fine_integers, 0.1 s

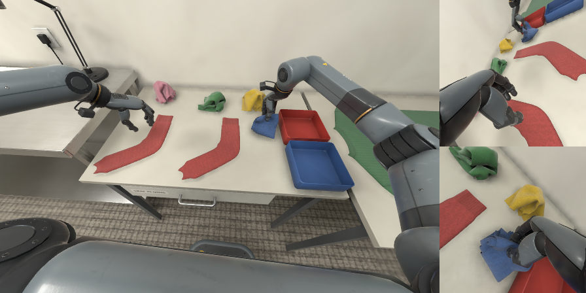R 652 -150 868, -34 -5 -94, 93 13 -35, 2, tips 18 43 121, 25 61 124, 6 61 124, -13 56 121. L 491 331 933, 0 0 -100, -71 70 0, 36, tips 17 -20 124, 26 -73 125, 6 -73 125, -15 -74 121. Base. Head 6 52. Camera 125 8 1313, 61 6 -79, 10 -99 0
65195,-15034,86840,-18955,-21746,3885,177,1828,4273,12101,2478,6110,12439,560,6089,12424,-1337,5590,12098,49103,33127,93274,-12162,28927,42,3610,1699,-2035,12369,2587,-7266,12469,560,-7324,12459,-1496,-7354,12115,0,0,0,1040,9077

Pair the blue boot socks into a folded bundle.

65294,-15017,86732,-18968,-21677,3922,0,2120,7059,10597,2279,4014,11541,560,5053,12021,-1345,5499,12063,49103,33127,93276,-12162,28927,42,3628,1706,-2014,12371,2630,-7266,12468,560,-7353,12456,-1535,-7385,12110,-19,0,1,1022,9072
